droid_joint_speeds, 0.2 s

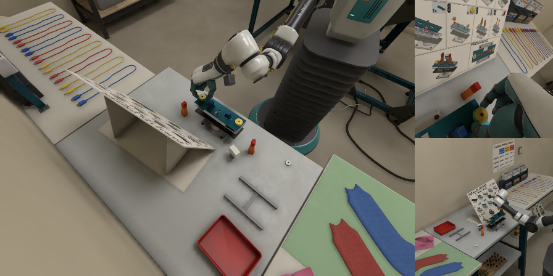R joints 58 10 68 -28 -102 57, 618 -414 112, 1 0 -100, 27 -96 0, 12, tips 15 29 125, 15 68 125, 7 44 74, -10 40 66, -21 39 59. Torso joints 249. Base. Camera 1039 -203 630, -45 -20 -87, -44 90 2

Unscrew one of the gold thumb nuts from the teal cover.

[-0.37, 0.28, 0.81, 0.90, 0.27, -1.34, 1.00, 0.006, 0.054, -0.020, 0.005, -0.047, -0.015, 0.000, 0.000, -0.016, 0.000, 0.000, -0.016, 0.000, 0.000, -0.013, 0.000, 0.000, 0.000, 0.00]
